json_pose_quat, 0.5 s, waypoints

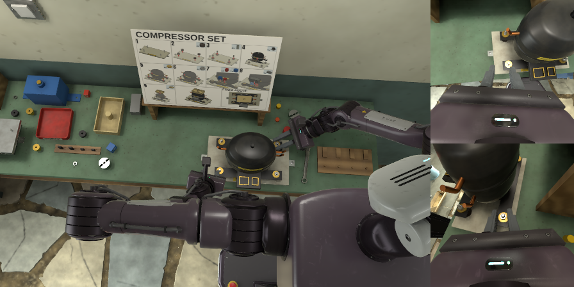R 431 73 57, -20 72 -66, 96 28 1, 21. L 292 305 130, 56 -10 -82, -17 -98 0, 32. Base. Camera -15 275 1339, 32 2 -95, 5 -100 0
{"right": {"position": [0.431, 0.073, 0.057], "rotation": [0.325, -0.545, -0.731, -0.249], "gripper": 0.021}, "left": {"position": [0.292, 0.305, 0.130], "rotation": [0.028, 0.951, -0.082, 0.298], "gripper": 0.032}, "base": [0.000, 0.000, 0.000]}

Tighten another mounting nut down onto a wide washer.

{"right": {"rotation": [0.364, -0.407, -0.817, -0.184]}, "left": {"position": [0.292, 0.305, 0.129]}}
